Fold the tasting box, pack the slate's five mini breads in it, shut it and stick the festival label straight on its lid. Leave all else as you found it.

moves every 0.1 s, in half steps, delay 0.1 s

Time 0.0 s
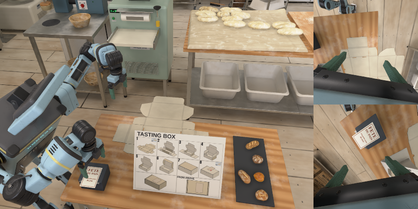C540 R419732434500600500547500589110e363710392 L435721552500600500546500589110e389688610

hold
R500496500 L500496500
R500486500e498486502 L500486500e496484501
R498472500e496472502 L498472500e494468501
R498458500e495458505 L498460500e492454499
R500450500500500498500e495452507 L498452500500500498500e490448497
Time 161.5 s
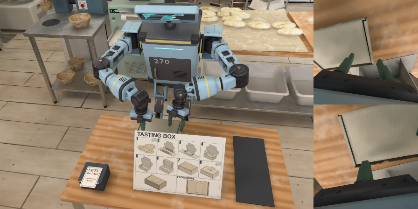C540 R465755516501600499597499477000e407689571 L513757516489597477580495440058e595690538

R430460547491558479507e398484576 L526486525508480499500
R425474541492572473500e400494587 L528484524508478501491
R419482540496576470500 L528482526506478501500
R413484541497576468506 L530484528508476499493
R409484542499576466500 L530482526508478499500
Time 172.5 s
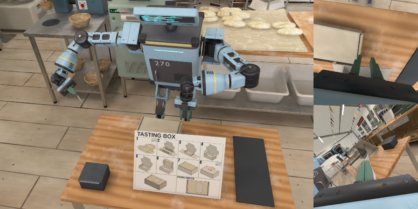C540 R371735568571500429436542436000e370689656 L525749522496599487596500472026e604686530

R617488455500484500500 L505502505500498500500
R623492453500484500500 L503500507
R622492456500482500500 L504500511
R622492456500482500500 L504500511500498500500
R621494454500482500500 L506500509
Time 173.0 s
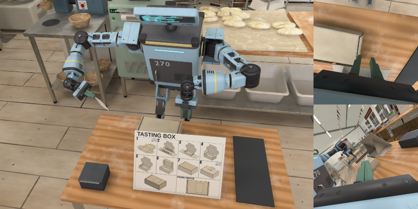C540 R404733556581500441447542427000e370691652 L526749524496599487596500473026e605686530

R619496452500482500500 L504500509
R619498452502484500500 L504502509500498500500
R624502455500484500500e500534437 L504502509
R626504457500482500500 L504502509
R624504455500482502500 L504500509
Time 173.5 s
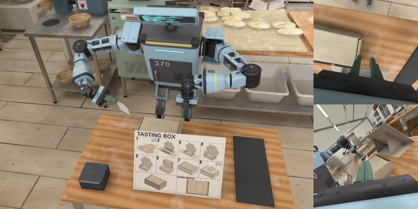C540 R437732543589499455460542419000e370701636 L527749527497599487597500474026e606686531

R621506452500484502500 L503500507500498500500
R621506450500484500500 L503500507
R621508452500484500500e535536395 L504500509
R614512455500484500500 L503500507
R600510458500486500500 L503500506500498500500
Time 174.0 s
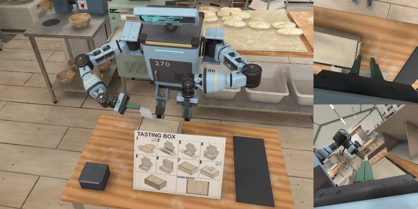C540 R470734531595500470473542413000e378712610 L528749529497599487597500475026e606686531

R581508468502490500500 L501500506
R561506478500494502500 L501500504
R533504490
R509502496500500500500
R500500500
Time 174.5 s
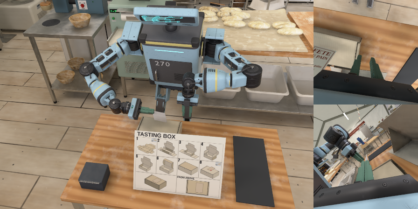C540 R483736525597500475478542412000e385716598 L528749530497599487597500476026e607686531

hold
hold
hold
R502504508500494500500
R501510516500488498500 L494500503
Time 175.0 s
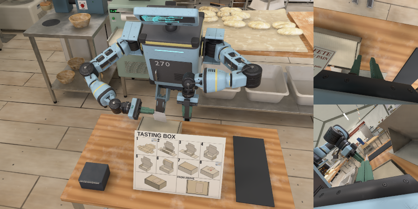C540 R483736526597500477479542412000e385716598 L528749530497599487597500476026e607686531

R502514520500488498500 L469504510
R501518518500488498500 L438510516
R500520510500492498500 L405518523e399508471
R498522502 L387524526e379512475
R498522490 L387528524e380518483
